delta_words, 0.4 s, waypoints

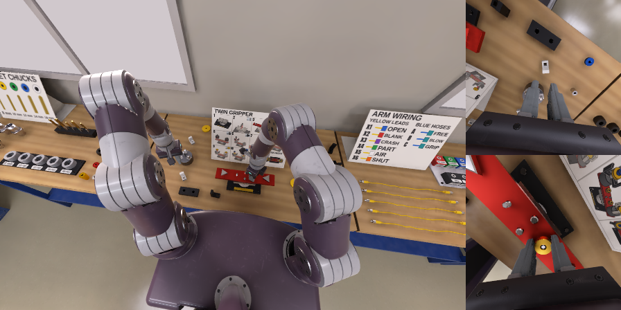R 105 770 370, 0 100 0, 58 0 81, 29. L -262 675 401, 0 100 0, -98 0 -22, 19. Base. Head 8 57. Camera 857, 0 84 54, 100 0 0

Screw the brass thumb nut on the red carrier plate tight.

R near 1 cw 1 close 29 L right 0 B500500500
